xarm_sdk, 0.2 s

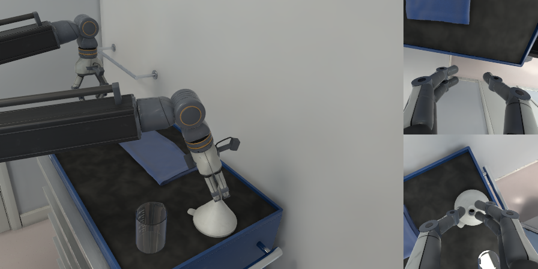R 762 -461 103, 37 -15 -92, -38 -92 -1, 16, tips 0 -18 145, 12 15 146, -12 15 146. L 670 147 120, -1 0 -100, -99 -12 1, 45, tips 0 31 146, 12 -30 147, -12 -30 146. Camera 325 -891 603, 56 66 -50, 80 -60 10
right.set_servo_cartesian([761.6, -460.6, 103.1, -179.6, -23.3, -22.5])
right.set_gripper_position(109)
right.move_thumb(0.0, -18.4, 145.1)
right.move_index(11.5, 15.1, 146.5)
right.move_middle(-11.5, 14.6, 146.5)
left.set_servo_cartesian([670.1, 147.2, 120.5, 179.4, -0.2, -82.8])
left.set_gripper_position(301)
left.move_thumb(0.0, 31.5, 145.6)
left.move_index(11.5, -30.4, 146.7)
left.move_middle(-11.5, -30.3, 146.4)

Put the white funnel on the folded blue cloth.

right.set_servo_cartesian([761.5, -460.6, 103.4, -179.7, -23.3, -22.5])
right.set_gripper_position(54)
right.move_thumb(0.0, -14.4, 145.1)
right.move_index(11.5, 10.1, 146.5)
right.move_middle(-11.5, 9.6, 146.5)
left.set_servo_cartesian([670.2, 147.4, 120.4, 179.4, -0.2, -82.8])
left.set_gripper_position(305)
left.move_thumb(0.0, 31.2, 144.9)
left.move_index(11.5, -30.3, 146.7)
left.move_middle(-11.5, -31.0, 147.0)
